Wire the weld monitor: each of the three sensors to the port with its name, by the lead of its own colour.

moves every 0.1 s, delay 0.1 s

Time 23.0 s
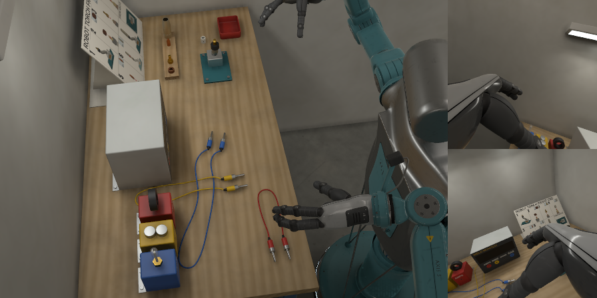C554 R536716517459558430416504553096t515488623i521606624m504606625e607751558 L533699370434548558573522565096t515512623i521394624m504394625e592722298

hold
Rm500498500
Ri498500500m500481499
Ri496500500m500456485
Ri495500500m501444462
Rm502458456
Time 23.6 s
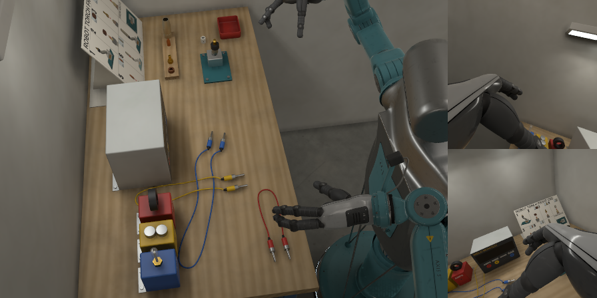C554 R536716517458558430416504553087t515488623i518605624m504574618e607751558 L533699370434548558573522565096t515512623i521394624m504394625e592722298

Ri498500500m502481468
hold
Rm501498493
Rm500500495
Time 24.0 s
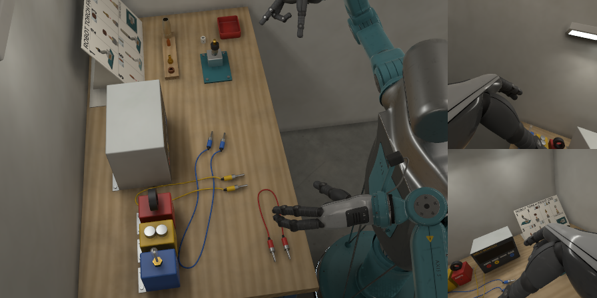C554 R536716517458558430416504553072t515488623i516605624m506544579e607751558 L533699370434548558573522565096t515512623i521394624m504394625e592722298

B500496500
B500485500
B501471500
B501458500
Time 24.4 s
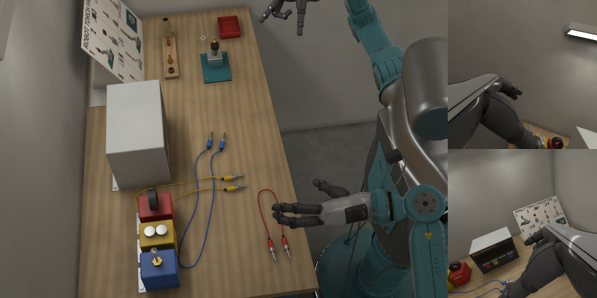C554 R536716520458558430416504553072t515488623i516605624m506544574e607751561 L533699373434547558573522565096t515512623i521394624m504394625e592722301

B501449500
B501443500
B501440500
B501442500
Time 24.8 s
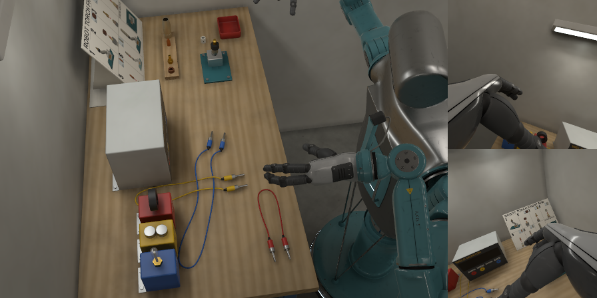C554 R532716544458558430416504553072t515488623i516605624m506544574e604751582 L530699397434548558573522565096t515512623i521394624m504394625e589722322

B501448500
B501456500
B501468500
B501482500
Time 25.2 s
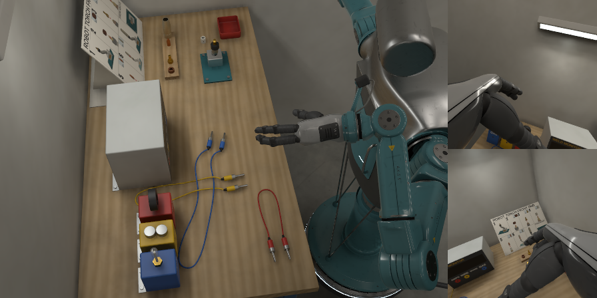C554 R529716566459557429416505553072t515488623i516605624m506544574e601751605 L527699419434548558573522565096t515512623i521394624m504394625e586722345

hold
hold
hold
hold
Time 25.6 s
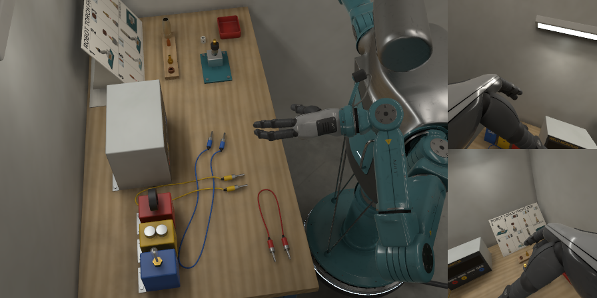C554 R529716568459558430416504553072t515488623i516605624m506544574e600751610 L526699421434548558573522565096t515512623i521394624m504394625e585722350

hold
hold
hold
R499503489501494504500t500504501i499496501
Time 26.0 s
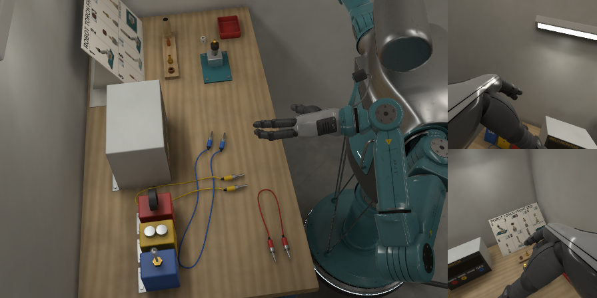C554 R529716568458558430416504553072t515488623i516605624m506544574e601751610 L526699421434548558573522565096t515512623i521394624m504394625e585722349

R498507477501488509500t500510501i499491501
R497510465502482513500t500511501i500489501
R496512457502478515500t500512500i500487497
R494516450502475516500t500511495i500487490
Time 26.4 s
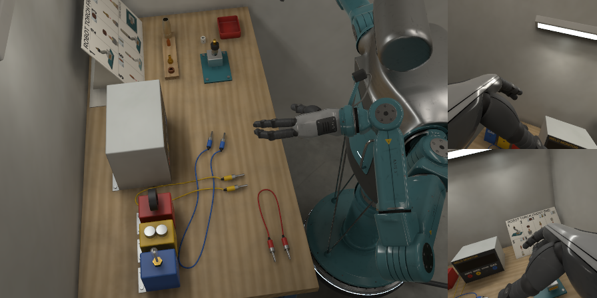C554 R528719557465554424407491536057t515498624i515595625m506544574e601756608 L526699422434548558573522565096t515512623i521394624m504394625e585722350

R492519447501474517500t500512488i501487484
R490521445500473515500t500512483i501489485
R488523446499473512500t500509487i501490492
R487524452499476508500t501511492i501490497e485482505
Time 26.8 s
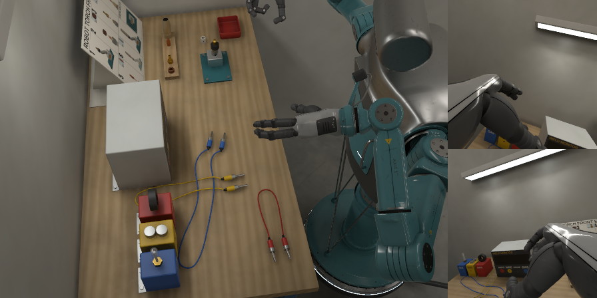C554 R525727534485550415405470499032t516514611i516577609m506544574e600761607 L526699422434548558573522565096t515512623i521394624m504394625e585722350

R488522459499480505500t501510497i500495500e483471507
R489520465499483503500t501506499i501495500e481463507
R491515475499488502500t500502500e483466504
R492511484500493501500e487475502
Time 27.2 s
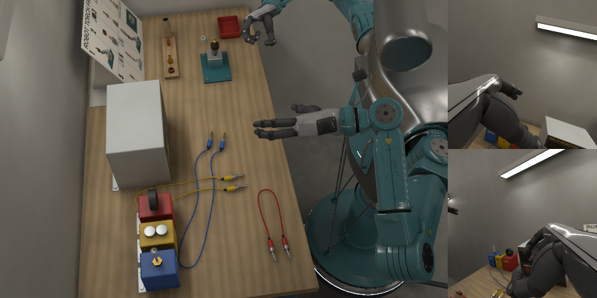C554 R521736518507549413411463472019t517523606i517569608m506544574e592750609 L526699422434548558573522565096t515512623i521394624m504394625e585722350

R494509488500495501500
R494508490500496500500i500499500
R494508489501495500500t500503499i500496499m500500498
R495509488501494500500t501502500i499500500m500499500
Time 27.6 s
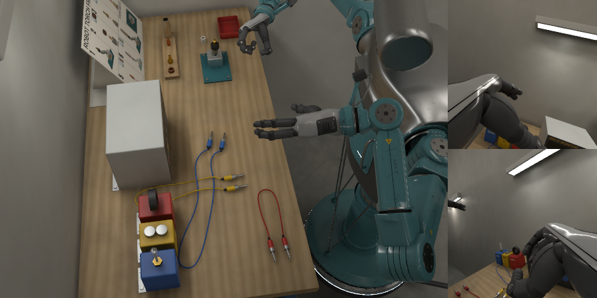C554 R519739513513549414414462465018t516523607i517568608m506544574e586744609 L526699422434548558573522565096t515512623i521394624m504394625e585721350

R495508488500494500500t500502499i500498499
R495509487501494500500t501501500i500502500m500500501
R490517476502490500500
R483528461503484500500e451535461
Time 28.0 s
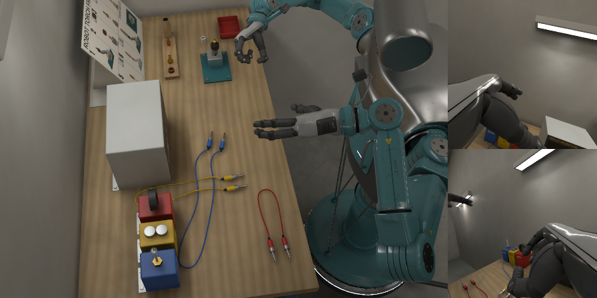C554 R517743507521550416418463457014t517526606i517567607m506543574e578754604 L526699422434548558573522565096t515512623i521394624m504394625e585721350

R478534452506480500500
R478536450509480501500
R479536452511482503500
R479537453513483505500
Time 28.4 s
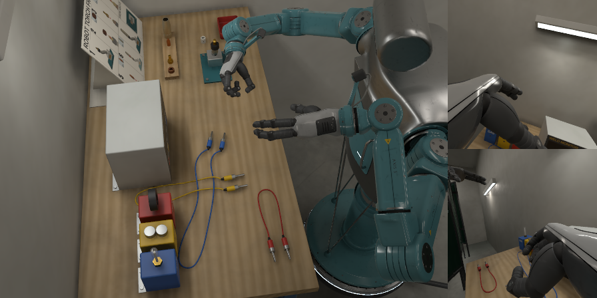C554 R509758488543558431434468432015t518526606i517568607m506544574e556766584 L526699422434548558573522565096t515512623i521394624m504394625e585722350

R477537454516484507500
R477538454518485508500
R477538455519485510500
R477539456520485511500
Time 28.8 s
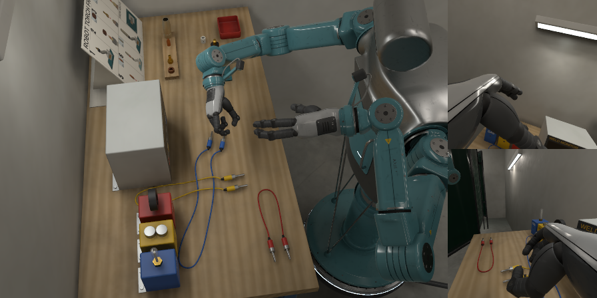C554 R500775469551575458456481412015t518526606i517568607m506544574e539764558 L526699422434548558573522565096t515512623i521394624m504394625e585721350

R481539461518487511500
R486539466515490510500
R494533478510494506500
R501526490
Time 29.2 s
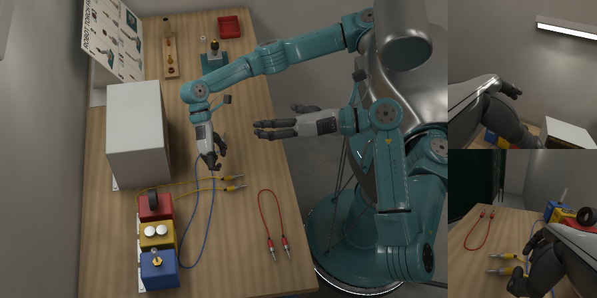C554 R493791454546588487475499403015t518526606i517568607m506544574e532755529 L526699422434548558573522565096t515512623i521394624m504394625e585721350

R502516498501501502500
hold
hold
hold
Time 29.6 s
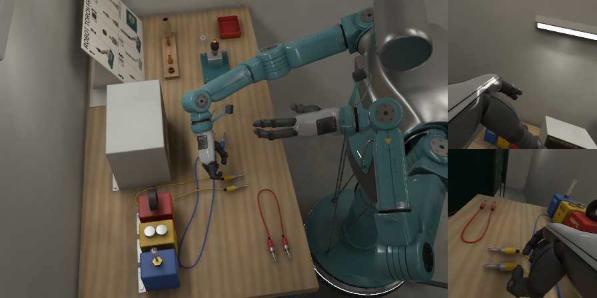C554 R494797453544589489475500403015t518526606i517568607m506544574e533756525 L526699422434548558573522565096t515512623i521394624m504394625e585722350

hold
R503505500501502503500t500501500
R507509498502505506500t500504499i500497499m500500499e500511524
R509511497502506508500t500502500i500499500m500500499e501512525
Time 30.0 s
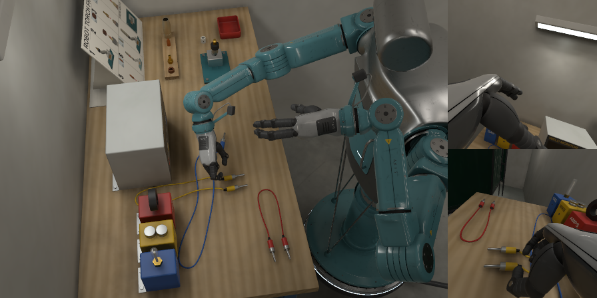C554 R494798453541591489473501404015t518526606i517568607m506544574e533757526 L526699422434548558573522565096t515512623i521394624m504394625e585722350

R509511498501505507500t500505499i501495499m500500498
R507510498501503505500t500499501i500500501m500500501
R504511499501502503500
R501510499
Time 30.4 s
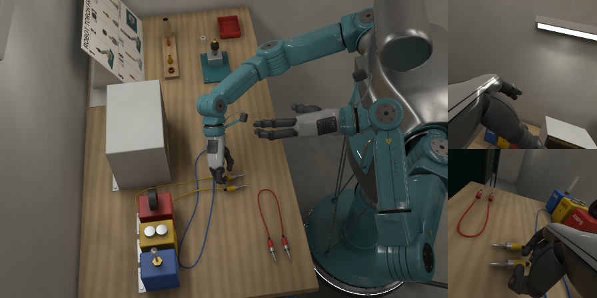C554 R497803452532594489467500406010t518529606i518565607m506543573e534762535 L526699422434548558573522565096t515512623i521394624m504394625e585722350

R500509500
R500506500
hold
hold
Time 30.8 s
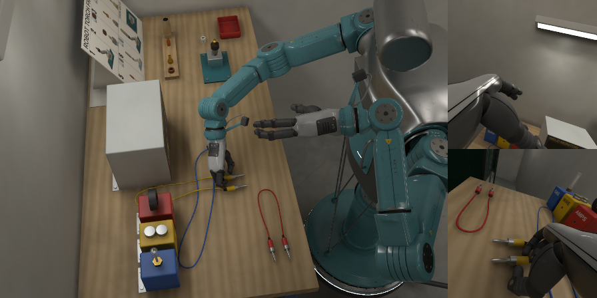C554 R497806452531594489466500406013t518528607i518566608m506543574e535763535 L526699422434548558573522565096t515512623i521394624m504394625e585722350

hold
hold
hold
hold
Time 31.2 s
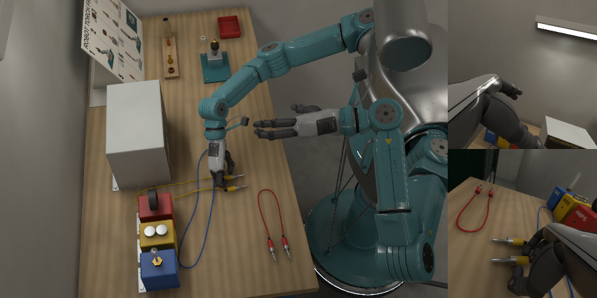C554 R497806452531594489466500406013t518528607i518566608m506543574e535763535 L526699422434548558573522565096t515512623i521394624m504394625e585722350

hold
hold
hold
hold
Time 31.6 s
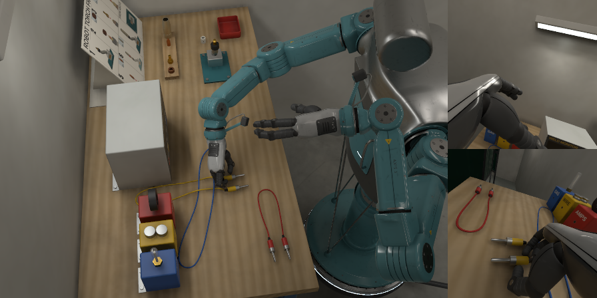C554 R497806452531594489466500406013t518528607i518566608m506543574e535763535 L526699422434548558573522565096t515512623i521394624m504394625e585722350

hold
R501502499t500505500i500495500
R501503498
Ri501495500
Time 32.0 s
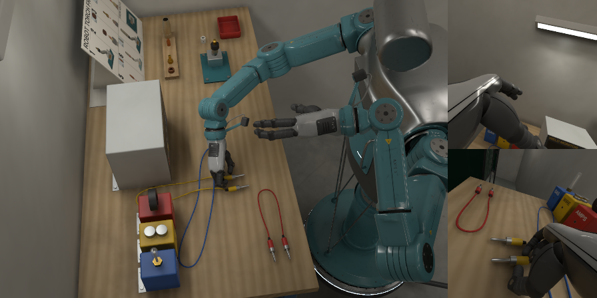C554 R498807452531594489466500406010t518530607i518564608m506543574e535764535 L526699422434548558573522565096t515512623i521394624m504394625e585722350

R500501500i501495500
Rt500498500i500499500
Rt501504496i501494496m500500498
Rt501512493i502488492m500500497
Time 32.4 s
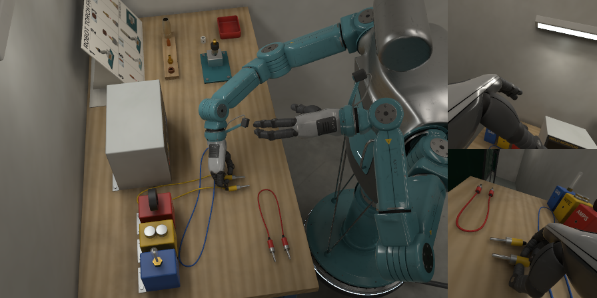C554 R498807452531594489467500406006t518531607i518561608m506543574e535764534 L526699422434548558573522565096t515512623i521394624m504394625e585722350

Rt502515492i503486491m500500497
R500497500t501514494i503485493m500500497
R500495500t501515493m500500497
R500491500t500516492i503484492m500500497
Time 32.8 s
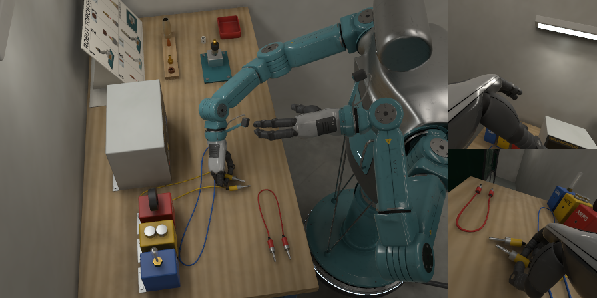C554 R498806452531594489466500406002t519534605i518558607m506544570e535764535 L526699422434548558573522565096t515512623i521394624m504394625e585722350

R500488500t501517491i504483490m500500497
R500487500t501518490i504482489m500500497
R500488500t501518489i504482488m500500497
R500491500m500500497
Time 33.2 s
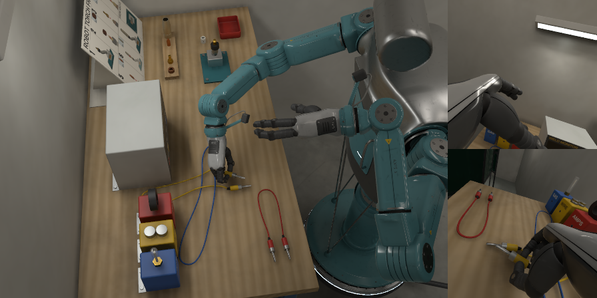C554 R498802452531594489466500406001t519534606i518557608m506544567e534762535 L526699422434548558573522565096t515512623i521394624m504394625e585722350

R500494500t501519489m500500497
hold
hold
R500500499m500501499
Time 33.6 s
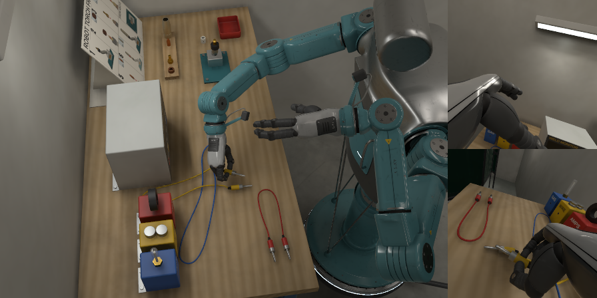C554 R498799452531594489466500406001t519535606i518557608m506544564e534761535 L526699422434548558573522565096t515512623i521394624m504394625e585722350

hold
hold
hold
hold
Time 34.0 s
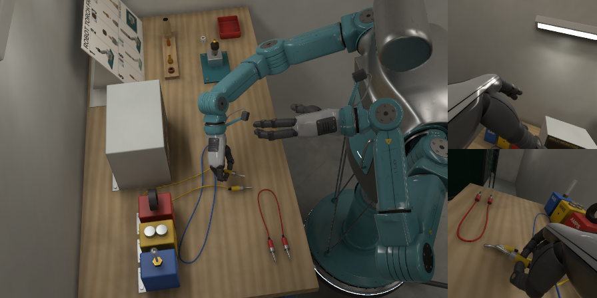C554 R498799452531594489467500406002t519535606i518557608m506545563e534761535 L526699422434548558573522565096t515512623i521394624m504394625e585722350

hold
hold
hold
hold
hold
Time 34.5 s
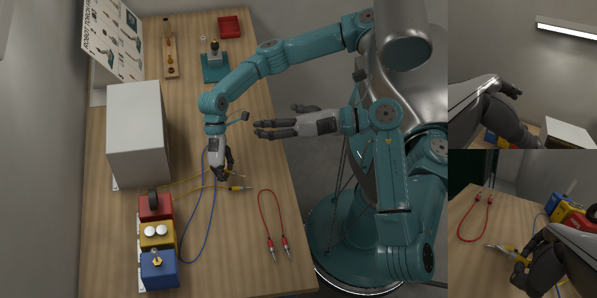C554 R498799452531594489467500406002t519535606i518557608m506545563e534761535 L526699422434548558573522565096t515512623i521394624m504394625e585722350

hold
hold
hold
R498499502500506498500
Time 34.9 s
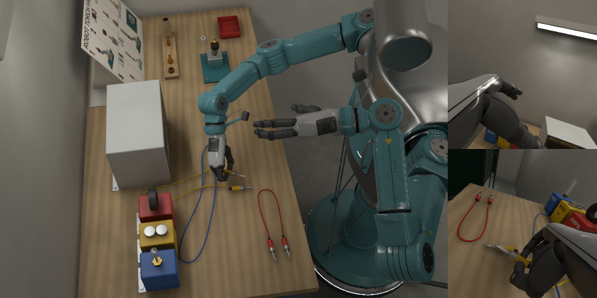C554 R498799452531594489467500406002t519535606i518558608m506545563e534761535 L526699422434548558573522565096t515512623i521394624m504394625e585722350

R496497505499512496500
R494496507499517493500t500518489i504481487
R493496509500520492500e500498516
R492496509500522491500
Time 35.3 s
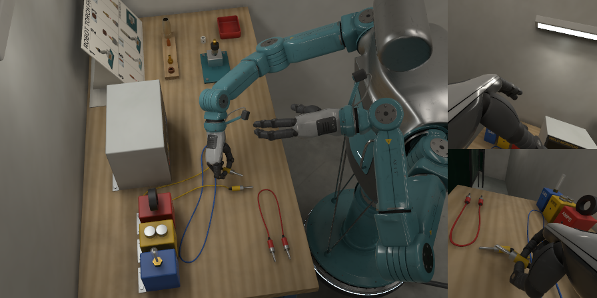C554 R496798453534592483453502412002t519535606i518558608m506545563e534761539 L526699422434548558573522565096t515512623i521394624m504394625e585722350

R492495509499524491500
R493496509499524490500
R493496509499524490500
R492496509500524491500
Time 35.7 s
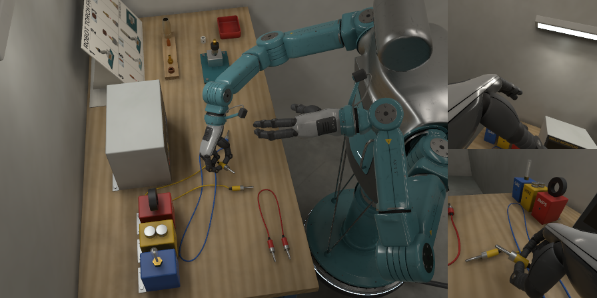C554 R493796456539587470427509432002t519534606i519558608m506545563e535761545 L526699422434548558573522565096t515512623i521394624m504394625e585722350

R493496510500524491500
R493497509500524491500
R493498509499524490500
R494497509499523490500e500497508
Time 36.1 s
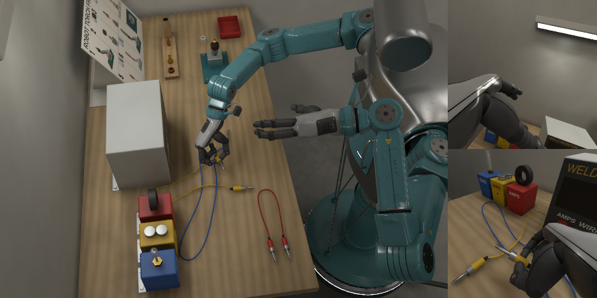C554 R490795460537582456410520461002t519535606i519558608m506545563e535761550 L526699422434548558573522565096t515512623i521394624m504394625e585722350

R494497510500524490500
R494497509500524491500
R494498508500524491500
R494499509500524491500
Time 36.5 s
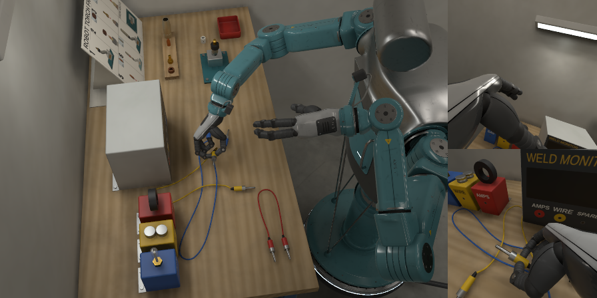C554 R487793463531577444406533493002t519535606i519558608m506545563e536760553 L526699422434548558573522565096t515512623i521394624m504394625e585722350

R494498509499524490500
R494498508499524490500
R494498508500523491500
R494499508500523491500
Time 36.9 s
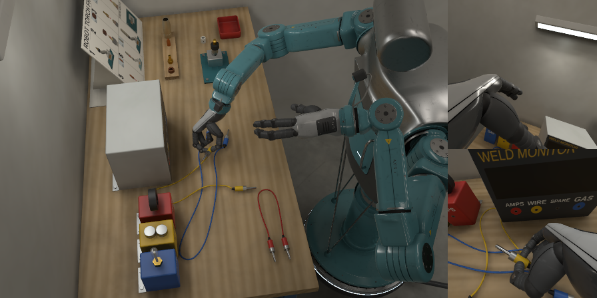C554 R484792467520572434415546525002t519535606i519558608m506545563e536761553 L526699422434548558573522565096t515512623i521394624m504394625e585722350

R494499508500524491500e498495495
R494499508500524490500
R494499508500524491500
R495500507500524491500
